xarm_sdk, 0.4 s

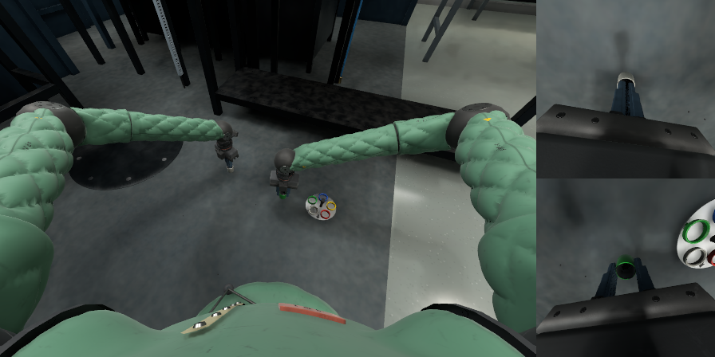R 633 -66 70, 1 0 -100, -16 -99 0, 30. L 819 192 49, 0 0 -100, -65 -76 0, 3. Base. Head 0 52. Camera 129 0 827, 61 0 -79, 0 -100 0
right.set_servo_cartesian([633.0, -65.9, 70.2, -180.0, -0.3, -9.2])
right.set_gripper_position(233)
left.set_servo_cartesian([818.9, 191.5, 49.0, 179.9, 0.0, -40.2])
left.set_gripper_position(27)
base.move(0.0, 0.0, 0.0)
head.move(-0.1, 52.1)

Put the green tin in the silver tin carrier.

right.set_servo_cartesian([630.2, -162.9, 76.8, -179.9, 0.1, -7.6])
right.set_gripper_position(199)
left.set_servo_cartesian([818.9, 191.5, 48.9, 179.9, 0.0, -40.2])
left.set_gripper_position(52)
head.move(-0.2, 52.1)
